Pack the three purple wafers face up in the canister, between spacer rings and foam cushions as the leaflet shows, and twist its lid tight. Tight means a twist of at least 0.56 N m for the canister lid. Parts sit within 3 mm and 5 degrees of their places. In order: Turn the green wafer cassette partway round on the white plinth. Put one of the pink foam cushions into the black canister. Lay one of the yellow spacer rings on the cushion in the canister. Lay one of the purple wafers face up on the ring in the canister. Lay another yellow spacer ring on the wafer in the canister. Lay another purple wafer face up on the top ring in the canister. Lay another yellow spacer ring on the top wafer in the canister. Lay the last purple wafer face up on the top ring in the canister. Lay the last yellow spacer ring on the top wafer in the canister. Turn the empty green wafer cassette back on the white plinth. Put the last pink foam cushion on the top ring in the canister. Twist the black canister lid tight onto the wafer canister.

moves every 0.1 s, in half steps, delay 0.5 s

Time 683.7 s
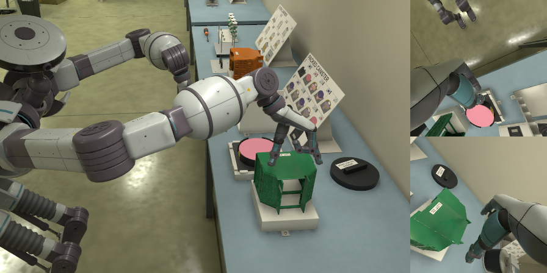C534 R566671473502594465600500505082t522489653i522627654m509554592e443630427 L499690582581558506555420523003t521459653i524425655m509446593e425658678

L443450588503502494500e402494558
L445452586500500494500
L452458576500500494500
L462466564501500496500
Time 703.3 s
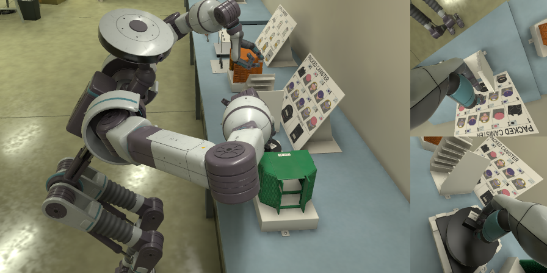C534 R552711551499600500584501555012t521544654i529575655m506576654e518643422 L558667640588548505546414521003t521459653i524425655m509446593e465656722

R499506493496578501500t513532488i500486494m500485495e544460592
R499506493496572501500e537464588
R497506492496566501500t517533488i500488495
R494506492497556503500
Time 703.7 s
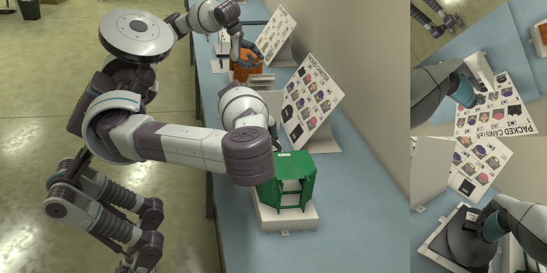C534 R552711552499600501600501501013t516543653i529572654m507580655e528638436 L558667640588548505546414521003t521459653i524425655m509446593e465656722

R494506492497548503500t521534487i500491496m497482494e521500544
R494506492499542501500e513488538
R493506490499534501500t524534487i500492497e506482531
R493506490500522503500t516533489i500489496m497482495e501486516
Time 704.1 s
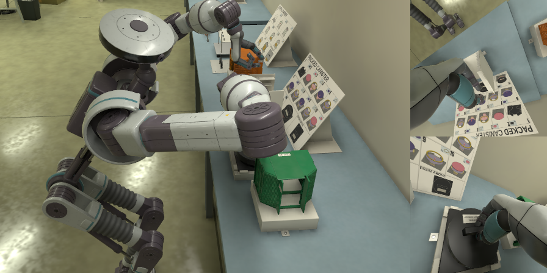C534 R553711553500600501589500454013t511542653i529569653m509582655e536631452 L558667640588548505546414521003t521459653i524425655m509446593e465656722

hold
R492506489
hold
R490508490499504504500t511520495i500495498m498489497
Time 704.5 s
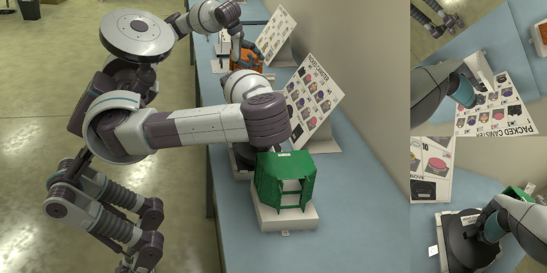C534 R553712553501600500575500434013t508543652i529567652m510584655e539629460 L559667640588548505546414521003t521459653i524425655m509446593e465656722

R490506490499490504500t502504500i500499500m499498500
R490506487501476504500t500499500i500501500m500501500
R492506489503468503500
R493506490500462503500t499499499i500500499m500502500e482504453
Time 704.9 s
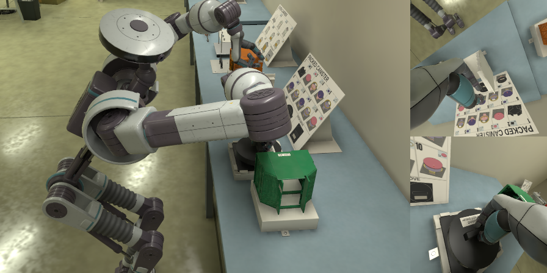C534 R553711553501600501574500433012t506542652i529565652m510584655e538628461 L559667640588548505546414521003t521459653i524425655m509446593e465656722

R494504492500458503500i500500499m500503501e477504455
R494504494501458501500t500496500i499502499m500507501e476508451
R496502496503460500500t506491501i499509501m499511501
R499500496501462501500t510489501i499515501m499515500
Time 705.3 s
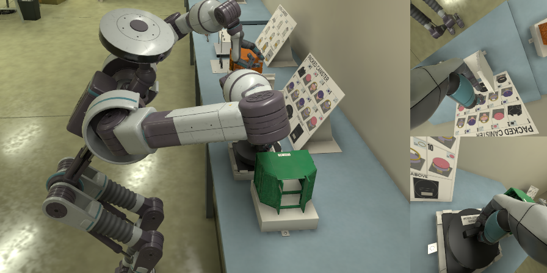C534 R553712552500600500584500446015t507541653i530568652m510584655e537629456 L558667640588548505546414521003t521459653i524425655m509446593e465656722

R500498497501466501500t511492501i500516502m498514500
R501490499503474500500t508497500i501508501m497510500
R500472500t505500500i501501501m497499500e480488477
R501456499500496500500m498494500
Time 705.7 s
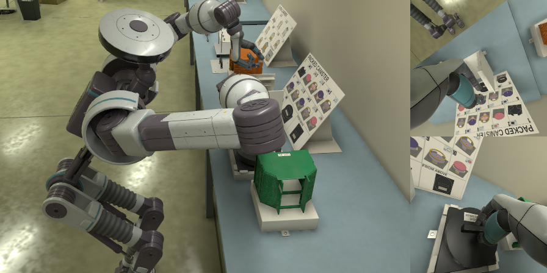C534 R552712551499600499597500474023t508537652i529574653m509587654e532630447 L558667640588548505546414521003t521459653i524425655m509446593e465656722

R500448497500498500500t502500500i500498500m500492500
R500442492500494500500t501493500i500506500m500502500e479492473
R503430483501484501500i500507500e472512455
R503418477501476501500m500504500e462514442
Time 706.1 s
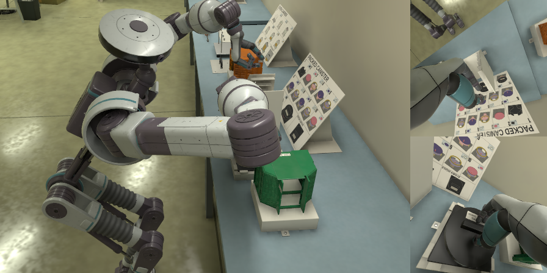C534 R552709551499600500600501492044t519530653i530587654m506600654e528631440 L558667639588548505546414521003t521459653i524425655m509446593e465656722

R503410472500474500500m500499500e463522443
R501416473500476500500e467522453
R503438480500482500500m500497500e473510465
R503462489501488501500m500497500
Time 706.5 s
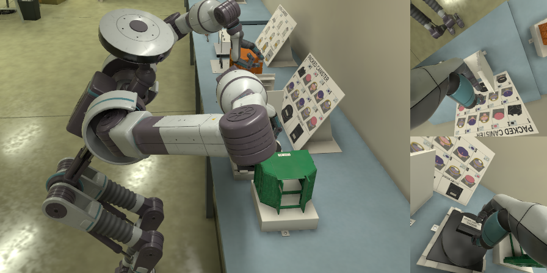C534 R552696550499600499600501498049t521525653i530591655m506597655e524629434 L558667640588548505546414521003t521459653i524425655m509446593e465656722

R501482496m500497500
hold
hold
hold
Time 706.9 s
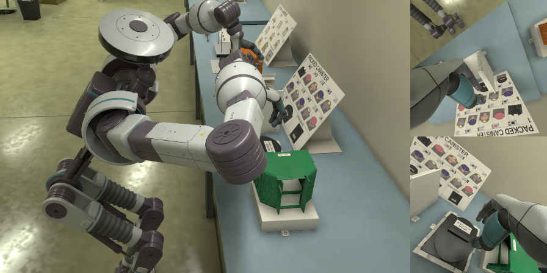C534 R552680544500600499599501515051t521523653i530593655m506596655e516632424 L558667639588548505546414521003t521459653i524425655m509446593e465656722

hold
hold
hold
hold
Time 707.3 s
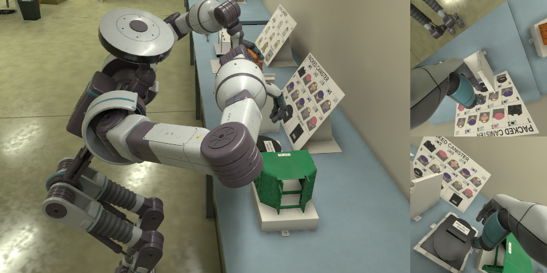C534 R552677544499600500599501517050t521523653i530593655m506593654e515632423 L558667640588548505546414521003t521459653i524425655m509446593e465656722

hold
hold
hold
hold
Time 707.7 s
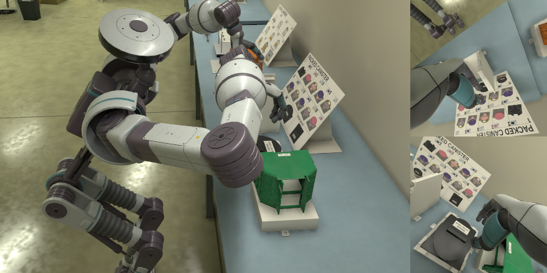C534 R552678544499600500599501517050t521523653i530593655m506593654e515632423 L558667639588548505546414521003t521459653i524425655m509446593e465656722

hold
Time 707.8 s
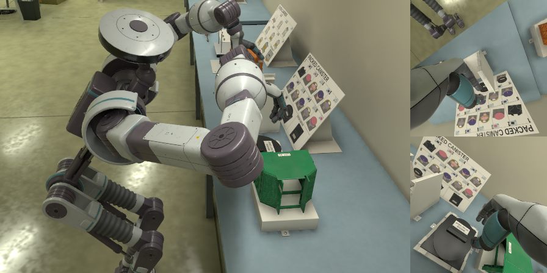C534 R552678544499600500599501517050t521523653i530593655m506593654e515632423 L558667639588548505546414521003t521459653i524425655m509446593e465656722

hold
hold
hold
hold
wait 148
done
